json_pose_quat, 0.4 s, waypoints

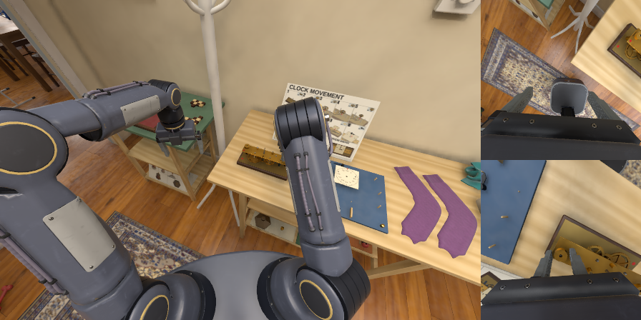R 552 -285 86, 0 0 -100, -4 100 0, 34. L 496 142 250, 0 0 -100, 0 -100 0, 110. Base. Camera 50 -10 737, 62 -7 -78, -11 -99 0
{"right": {"position": [0.552, -0.285, 0.086], "rotation": [0.002, 0.022, -1.000, -0.001], "gripper": 0.034}, "left": {"position": [0.496, 0.142, 0.250], "rotation": [0.000, -1.000, 0.000, 0.001], "gripper": 0.110}, "base": [0.000, 0.000, 0.000]}

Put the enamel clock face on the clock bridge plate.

{"right": {"position": [0.550, -0.291, 0.117], "rotation": [-0.001, 0.044, -0.999, 0.003]}, "left": {"rotation": [0.000, -1.000, 0.000, 0.000]}}
